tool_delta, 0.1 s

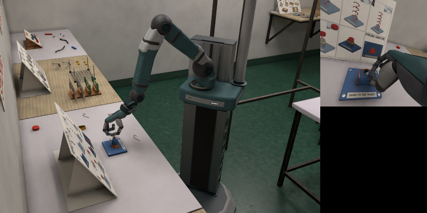R -221 856 1278, -3 93 -38, -100 -3 1, 0, tips 18 39 106, 20 52 108, 6 45 63. Base. Camera 916, 1 47 88, 100 -2 0

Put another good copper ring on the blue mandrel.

R498500505500500500500t501509495i500490494m500500500
